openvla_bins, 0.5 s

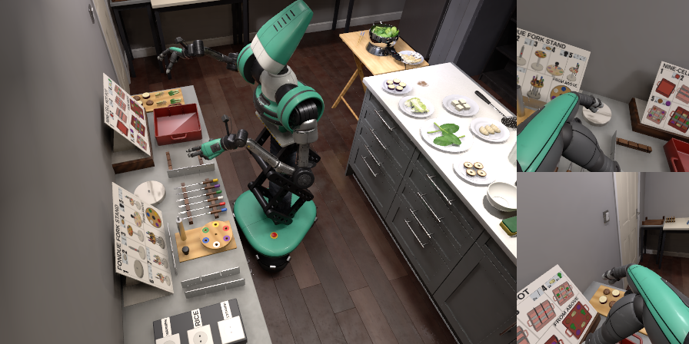R -473 -541 1895, -69 65 32, -45 -73 51, 96, tips 15 -12 123, 24 105 124, 6 106 125, -10 40 67, -21 39 59. L -261 -112 1687, -54 -4 84, 75 -47 47, 96, tips 15 12 123, 24 -105 124, 6 -106 125, -10 -40 67, -21 -39 59. Base. Camera 1435, 0 -67 -74

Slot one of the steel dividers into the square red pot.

128 128 128 128 128 128 255 128 128 128 128 128 128 128 128 128 128 128 128 128 128 128 128 128 128 128 128 128 255 128 128 128 128 128 128 128 128 128 128 128 128 128 128 128 147 246 135
